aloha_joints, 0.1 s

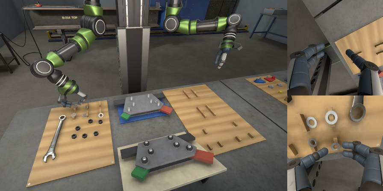R joints 46 4 73 30 -104 49, 361 -429 23, 0 1 -100, -8 -100 -1, 31, tips 0 -25 129, 12 23 131, -12 24 131. L joints 52 -6 108 40 -97 101, 349 451 164, -1 0 -100, 83 -56 0, 55, tips 0 37 146, 12 -35 146, -12 -36 146. Torso joints 843. Base. Camera 969 -243 537, -74 24 -63, 28 96 4
[0.911, -0.099, 1.885, 0.700, -1.700, 1.757, 0.44, 0.000, 0.037, 0.146, 0.012, -0.035, 0.146, -0.012, -0.036, 0.146, 0.795, 0.075, 1.275, 0.528, -1.820, 0.862, 0.25, 0.000, -0.025, 0.129, 0.012, 0.023, 0.131, -0.012, 0.024, 0.131, 0.843, 0.000, 0.000, 0.000]

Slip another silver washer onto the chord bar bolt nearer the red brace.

[0.911, -0.100, 1.885, 0.700, -1.700, 1.757, 0.44, 0.000, 0.037, 0.146, 0.012, -0.035, 0.146, -0.012, -0.036, 0.146, 0.792, 0.083, 1.236, 0.526, -1.790, 0.847, 0.25, 0.000, -0.024, 0.129, 0.012, 0.023, 0.130, -0.012, 0.024, 0.131, 0.843, 0.000, 0.000, 0.000]
